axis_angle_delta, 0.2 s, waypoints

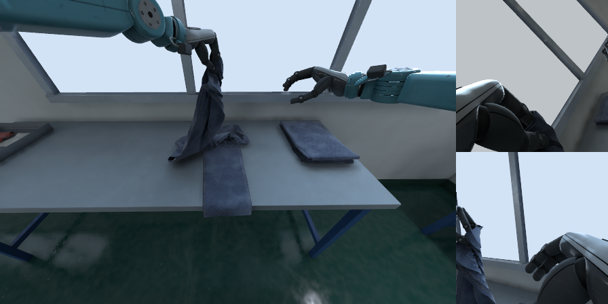R 639 -193 376, 7 85 -52, 91 17 39, 46, tips 15 16 124, 22 77 125, 4 77 126. L 694 38 433, 42 -32 -85, -67 51 -53, 0, tips 17 -39 125, 21 -53 126, 6 -47 126. Base. Head 0 40. Camera 168 0 535, 77 0 -64, 0 -100 0

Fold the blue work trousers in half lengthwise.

right position: 0.8 0.0 4.3; rotation: 0.69 0.69 -0.21 4.0; gripper: 4.6; thumb: 0.0 0.0 0.0; index: 0.0 -0.1 0.0; middle: 0.0 -0.1 0.0
left position: 1.1 0.0 4.7; rotation: 0.36 0.56 0.74 2.7; thumb: 0.2 -3.2 -1.5; index: -0.3 2.2 -1.1; middle: -0.1 1.0 -0.6
